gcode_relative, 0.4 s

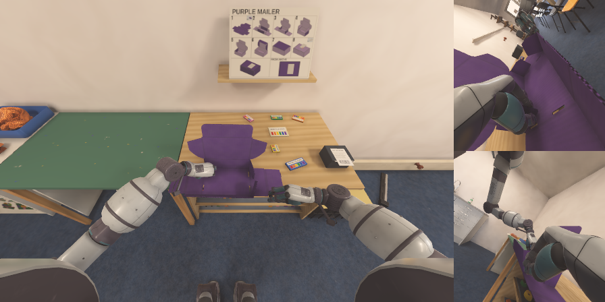R 396 -208 856, 14 69 -71, 14 69 71, 0, tips 21 53 152, 30 64 154, 7 60 153. L 551 101 826, 46 -4 -89, -15 98 -12, 0, tips 25 -48 152, 31 -66 154, 7 -64 154. Base. Head 0 50. Camera 103 -1 1543, 64 0 -77, 0 -100 0

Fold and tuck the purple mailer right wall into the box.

T1 G91 G1 X-15.0 Y-39.1 Z-48.3 A4.9 B-0.9 C-3.7 S0.0
